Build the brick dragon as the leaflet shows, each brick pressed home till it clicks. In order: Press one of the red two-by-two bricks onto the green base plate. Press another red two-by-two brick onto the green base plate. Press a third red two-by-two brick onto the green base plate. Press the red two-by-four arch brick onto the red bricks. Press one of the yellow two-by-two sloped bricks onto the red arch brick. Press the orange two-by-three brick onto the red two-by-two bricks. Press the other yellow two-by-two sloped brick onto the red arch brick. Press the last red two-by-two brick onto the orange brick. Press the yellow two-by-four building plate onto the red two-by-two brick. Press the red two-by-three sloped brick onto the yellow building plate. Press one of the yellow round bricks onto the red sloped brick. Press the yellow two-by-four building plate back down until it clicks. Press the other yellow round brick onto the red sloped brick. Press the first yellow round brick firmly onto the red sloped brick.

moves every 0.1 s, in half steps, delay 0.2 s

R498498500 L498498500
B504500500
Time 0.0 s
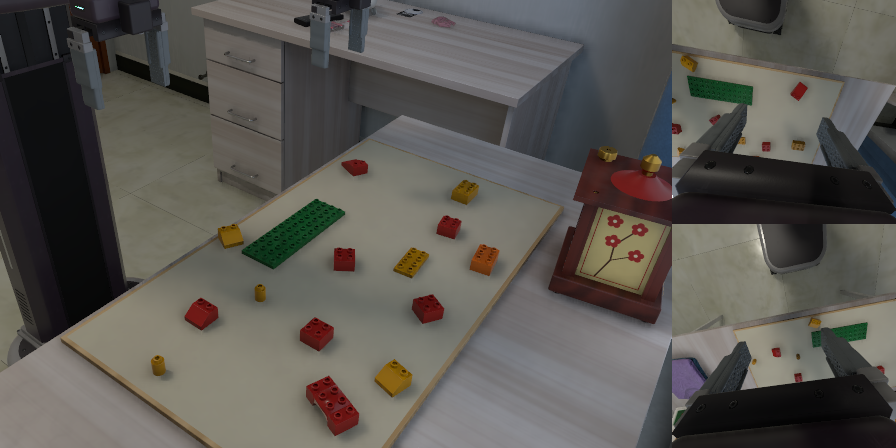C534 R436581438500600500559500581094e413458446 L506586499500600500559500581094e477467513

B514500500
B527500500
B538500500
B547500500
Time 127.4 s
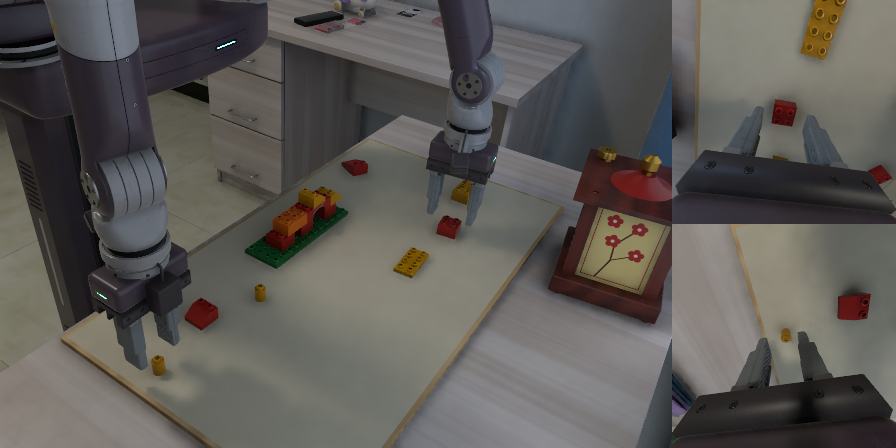C534 R452634377500600500558500582037e444508387 L554636457500600500411500545054e525517474

L498520500
L500516500
L498514502
L498510504
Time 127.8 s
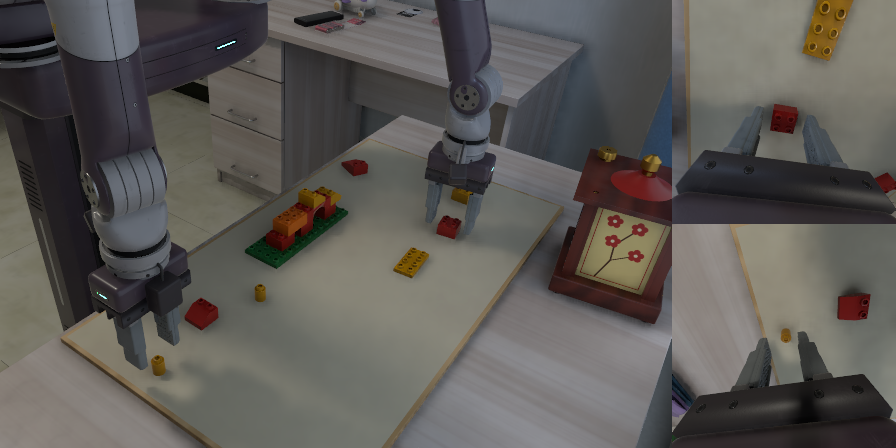C534 R452634377500600500558500582037e444508387 L554641457500600500411500545054e526521473

L498506504
L498502502
hold
L498498500500500500460
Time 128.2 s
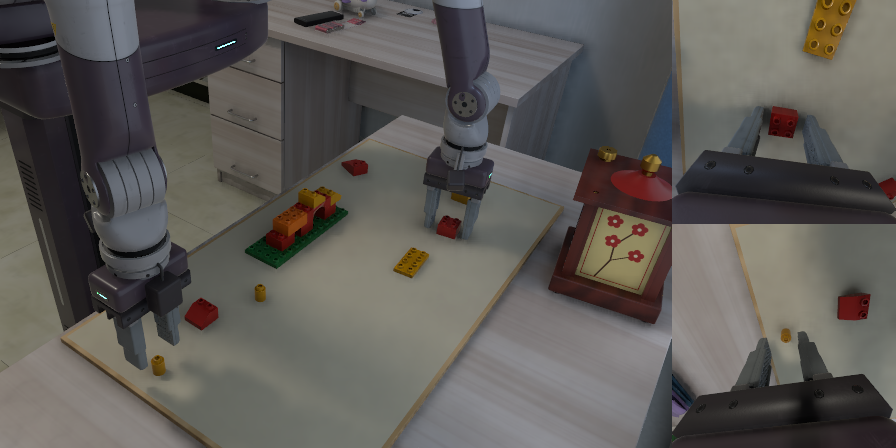C534 R452634377500600500558500582037e444508387 L554642457500600500411500545054e526523473

L498498502500500500460
L498498502500500500460
L500500502500500500490
L500500500500500500490
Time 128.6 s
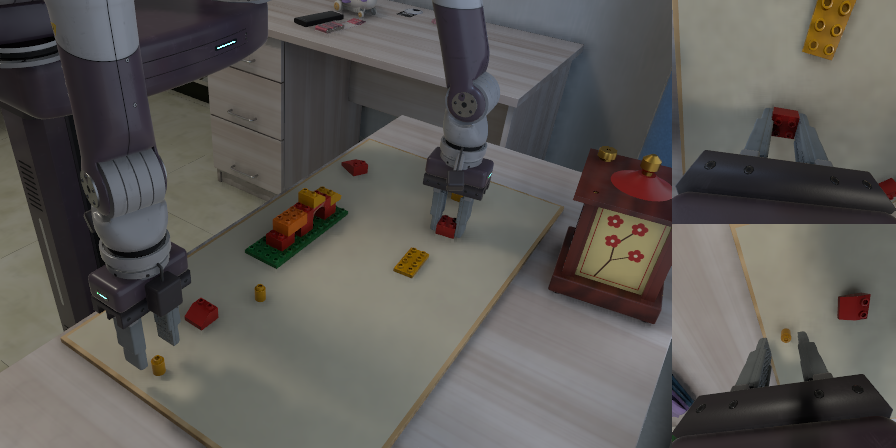C534 R452634377500600500558500582037e444508387 L553642457500600500411500545031e526523473

L500500500500500500490
hold
hold
hold
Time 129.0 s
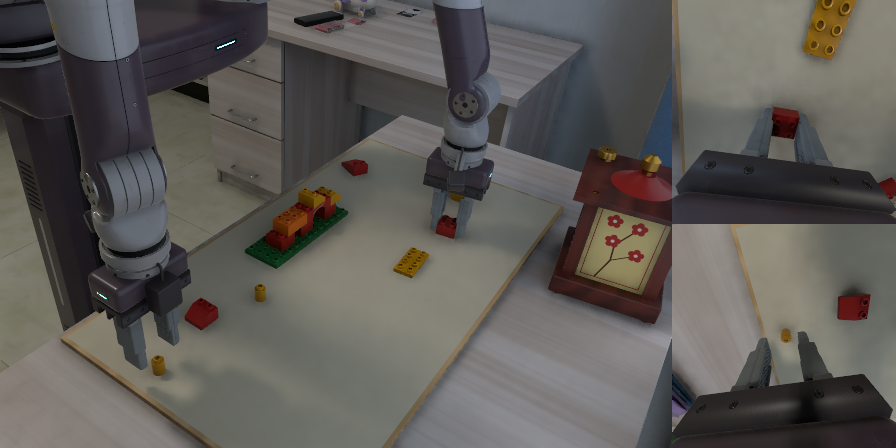C534 R452634377500600500558500582037e444508387 L554642457500600500411500545031e526523473

L498500502
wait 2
L498488502
L496476500
L496464498
L496452500
L494440500
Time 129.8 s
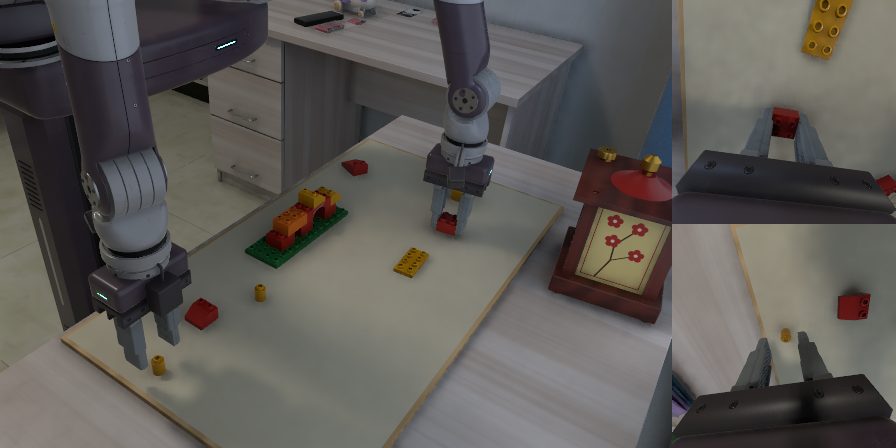C534 R452634377500600500558500582037e444508387 L553639457500600500411500545031e525519473

L486436501
L462450496500504502500
L440468491
L428482489500504500500
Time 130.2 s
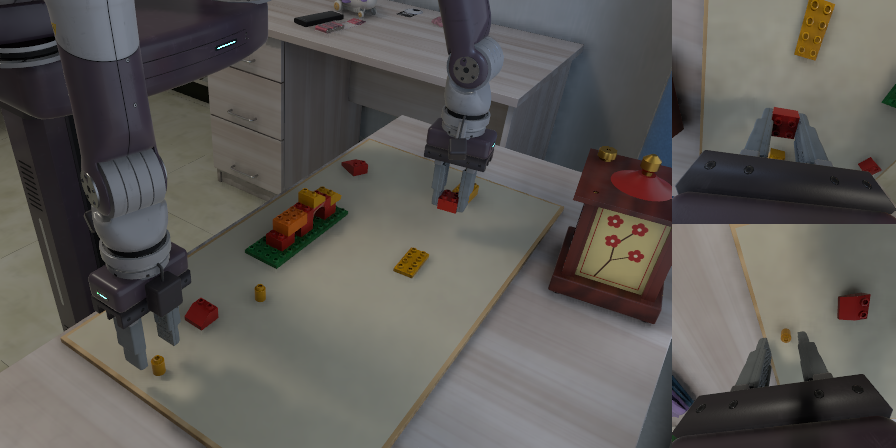C534 R452634377500600500558500582037e444508387 L549626456500600500411500546031e520507474

L423488487500506500500
L421490484500506502500
L421492482500504502500
L421494484500504502500
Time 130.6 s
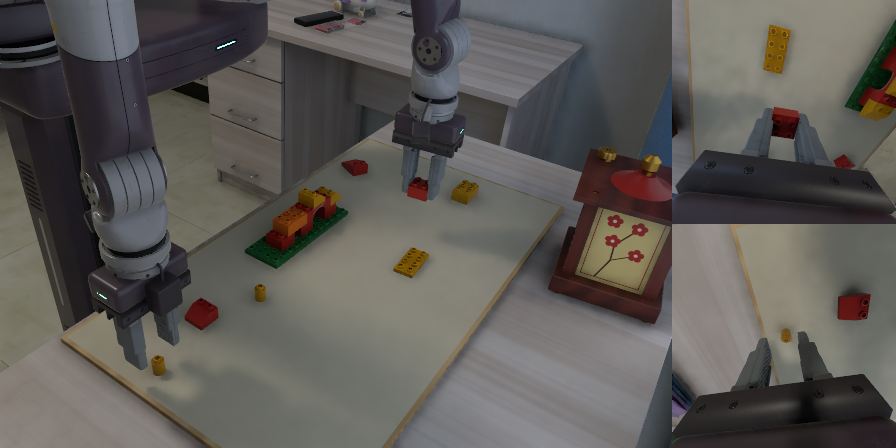C534 R452634377500600500558500581037e444508387 L535623454501600500413501549031e512501470

L423494487500506502500
L422496489500506502500
L420496490500506500500
L420496490
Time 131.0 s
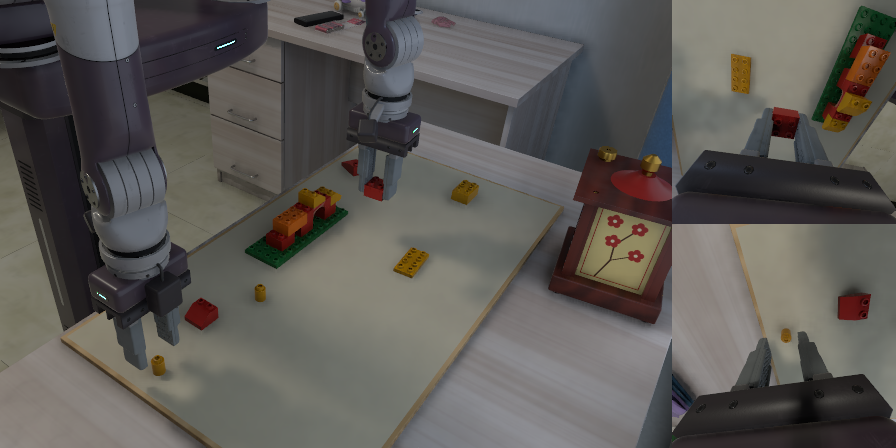C534 R452634377500600500558500582037e444508387 L516622450500600500415500553031e502497465

L420494488500504502500
L422496491500506502500
L428498493
L438506493500504502500
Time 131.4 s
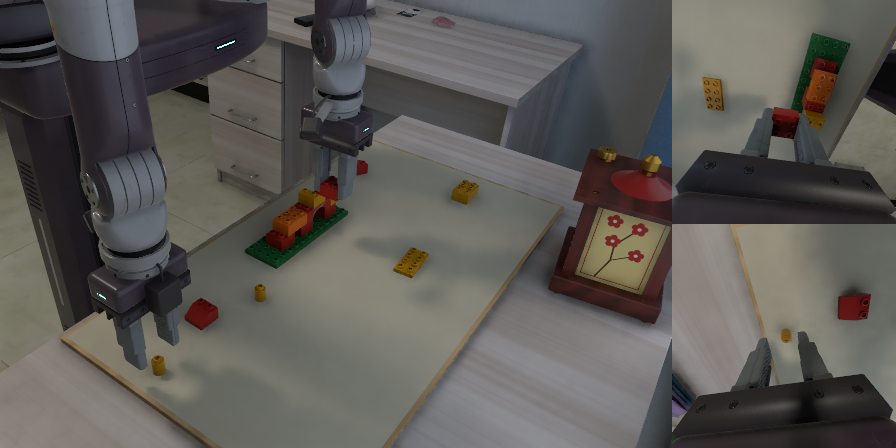C534 R452634377500600500558500582037e444508387 L501621448500600500417500556031e491495460

L448514494500504500500
L468524495
L488530497
L496528500
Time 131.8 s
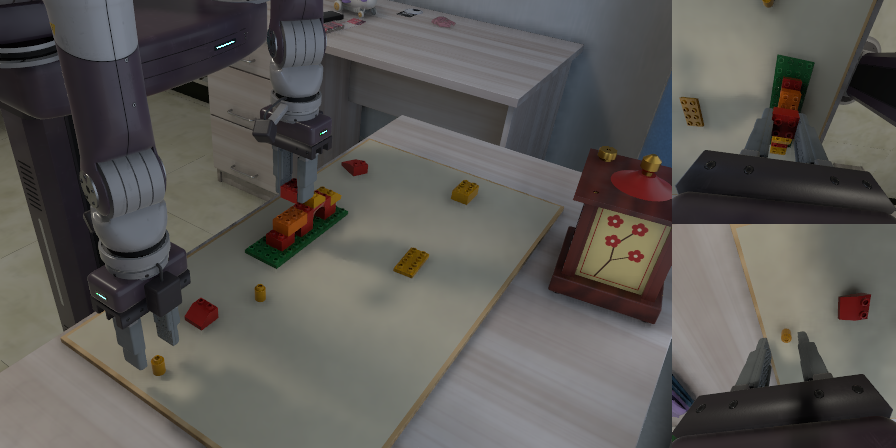C534 R452634377500600500558500582037e444508387 L488624446500600500418500558031e484497455

L498520500
L498512500
L498506500
hold
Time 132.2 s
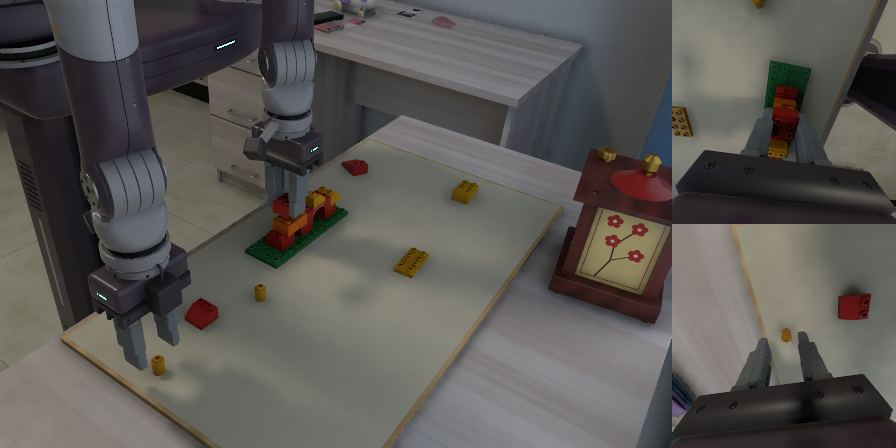C534 R452634377500600500558500582037e444508387 L487629446500600500418500558031e485502452

hold
hold
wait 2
L500500502
Re500500502 Le506500492
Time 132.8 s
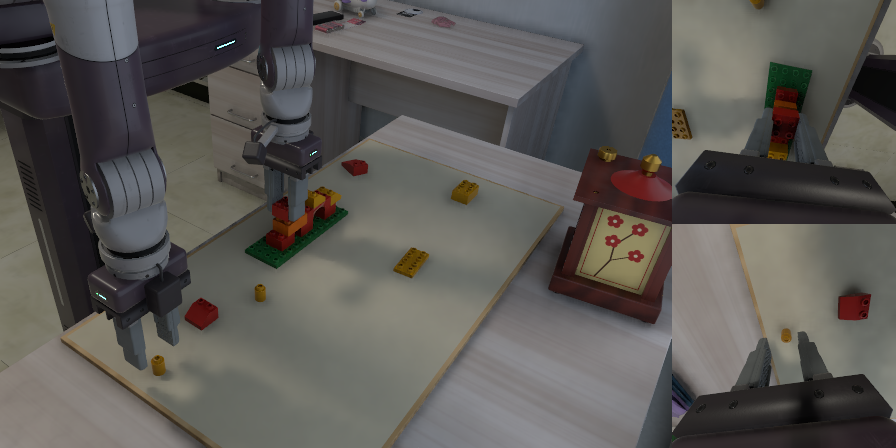C534 R452634377500600500558500582037e444508387 L487629445500600500418500558031e484502452

hold
hold
hold
R500498502 L500498502
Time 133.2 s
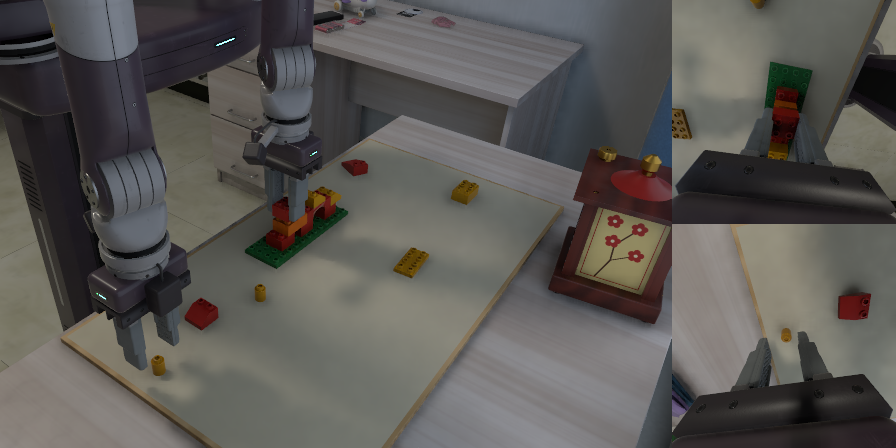C534 R452634377500600500558500582037e444508387 L487629446500600500418500558031e485503451

hold
L502500502
hold
L500500502
L498500502
L498502502
hold
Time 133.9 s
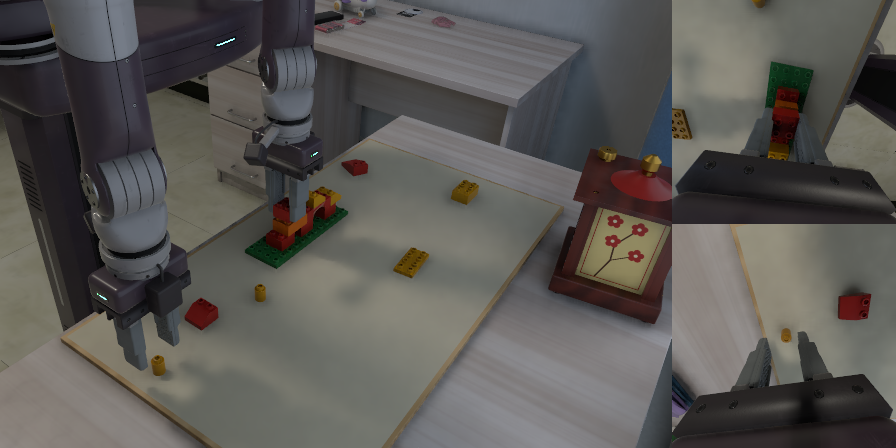C534 R452634377500600500558500582037e444508387 L487630446500600500418500558031e485503450

L500500500
hold
hold
L500500502
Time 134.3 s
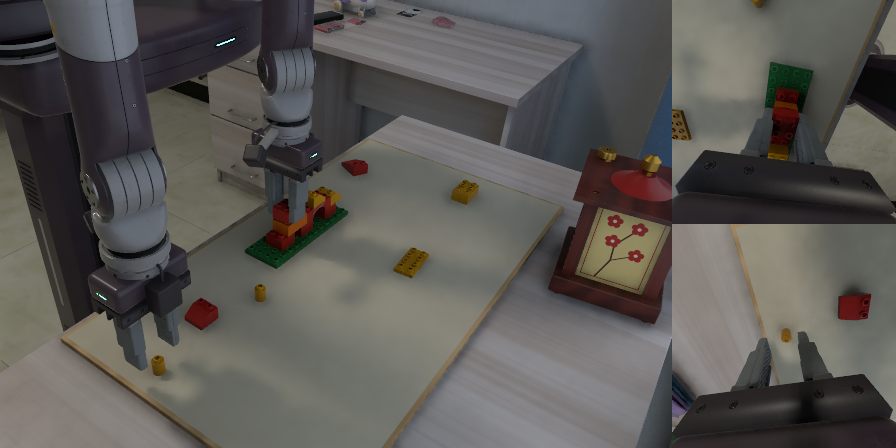C534 R452634377500600500558500582037e444508387 L487630445500600500418500558031e485503450

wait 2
L500504502
L500510502
L500512502
L500512502
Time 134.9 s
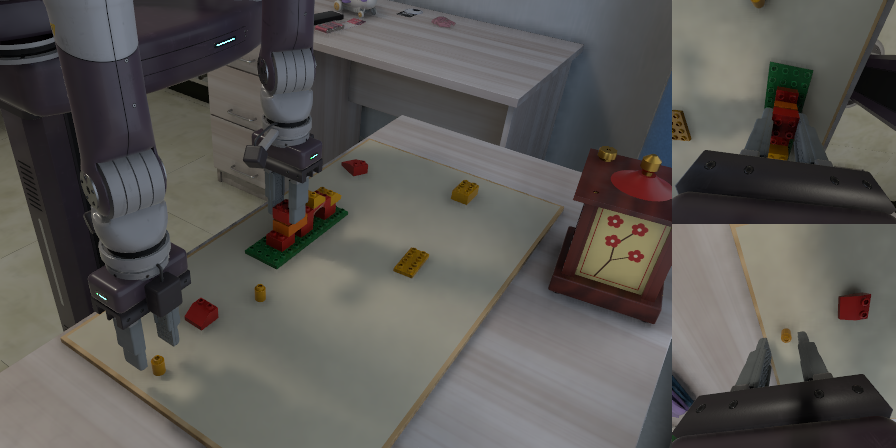C534 R452634377500600500558500582037e444508387 L487631445500600500418500558031e485504450

L500510502
L500512502
L500514502
L500516502
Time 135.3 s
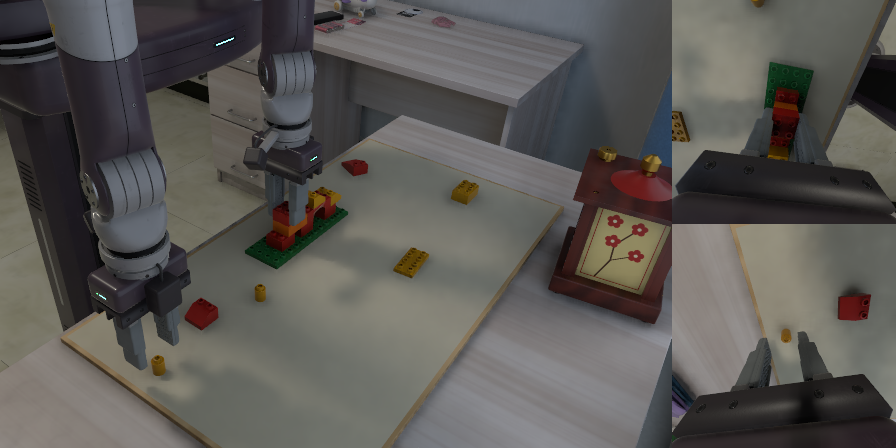C534 R452634377500600500558500582037e444509387 L487631445500600500418500558031e485504450

hold
hold
hold
hold
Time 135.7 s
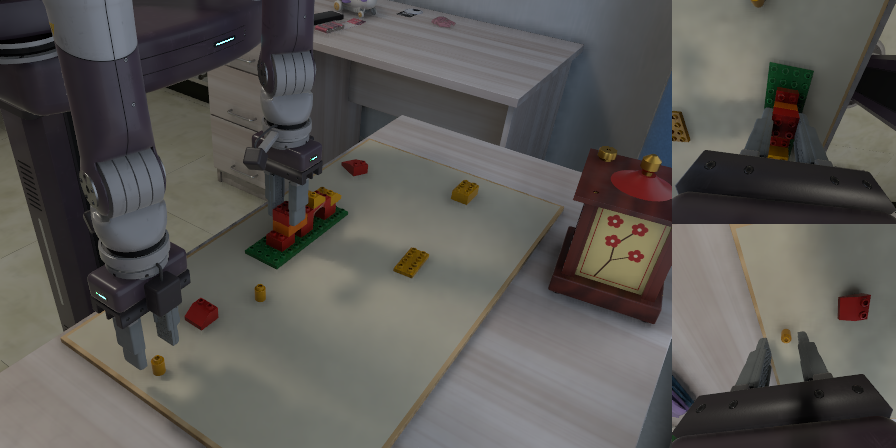C534 R452634377500600500558500582037e444509387 L487631445500600500418500558031e485504450

hold
L500506502
L500500502500500502518
L500498502
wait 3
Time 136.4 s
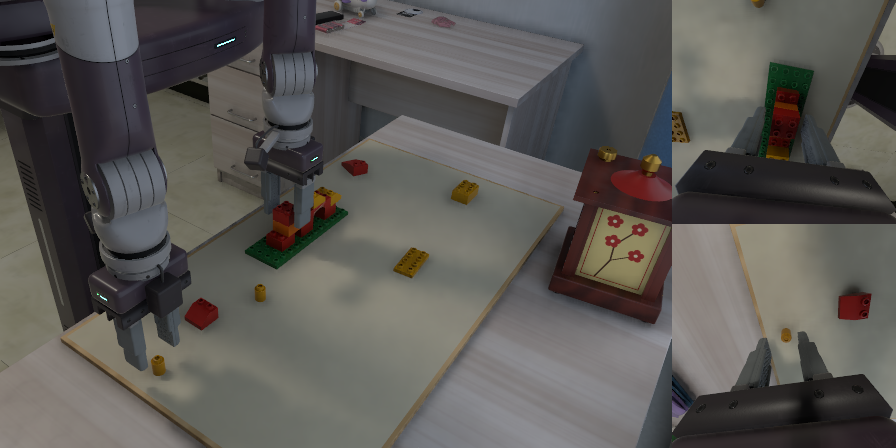C534 R452634377500600500558500582037e444508387 L488631445500600500418499558049e486504450

L500494502
L500490502
L502482504
L502476504
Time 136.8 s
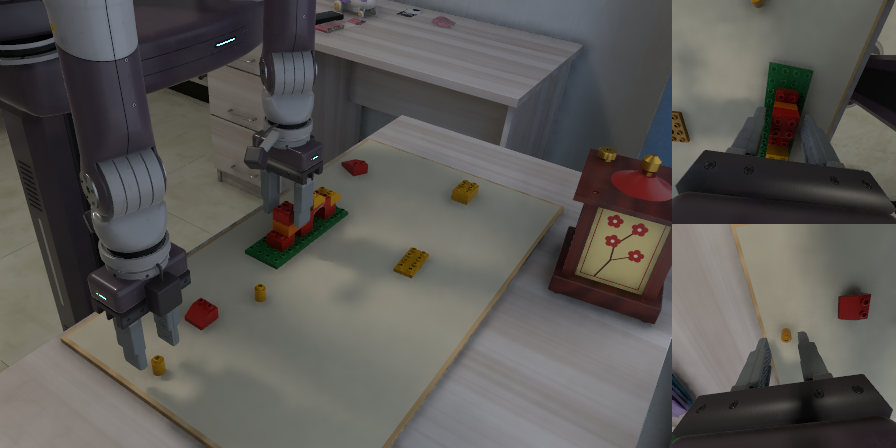C534 R452634377500600500558500582037e444508387 L487630445500600500418500558049e486503451

L500474502e491478520
Re500500496 L498474504
L498480504e493484518
Re502500496 L500488502500500500500e493496514
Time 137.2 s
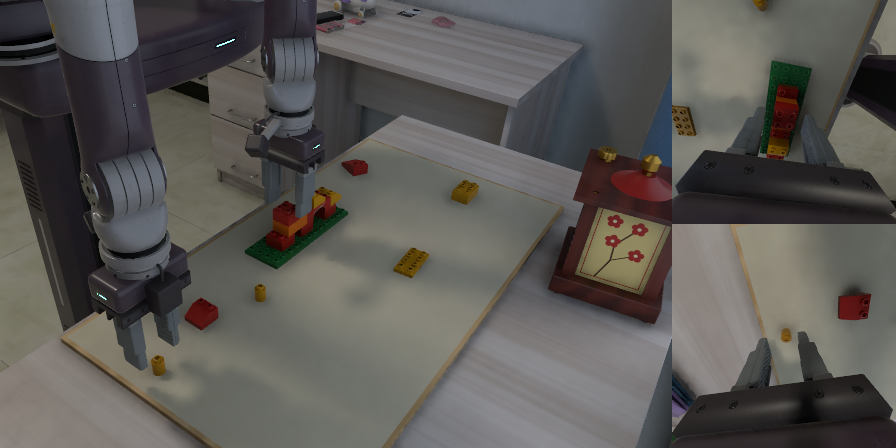C534 R452635377500600500558500582037e444508388 L488626445500600500418500558049e485498453

hold
hold
L500500502
Le500500506
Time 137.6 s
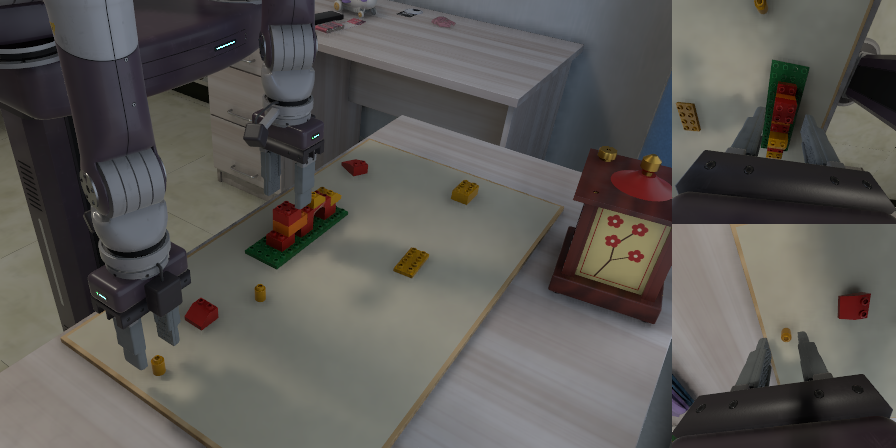C534 R452634377500600500558500582037e444508387 L488623446500600500418500558049e484497455

Le500502506
Le498502506
Le498502506
hold
L510502500
L520504497
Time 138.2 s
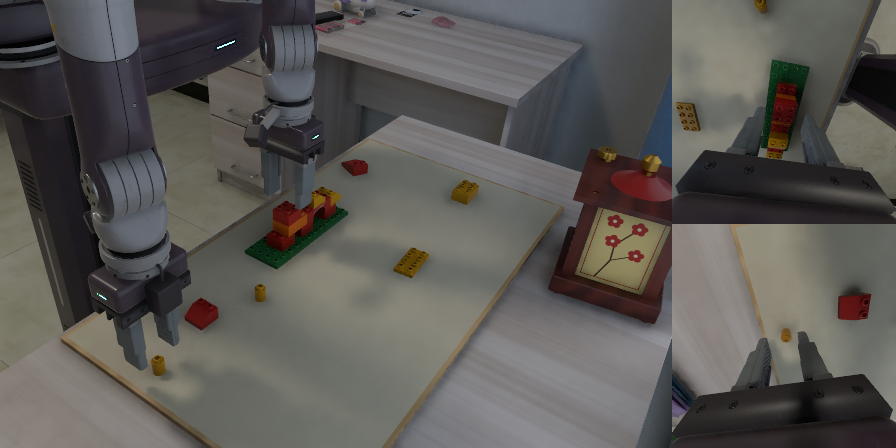C534 R452634377500600500558500582037e444508387 L488623446500600500418500558049e484497455

L530504493
L540506492500498500505
L554510490500496500500
L565514489
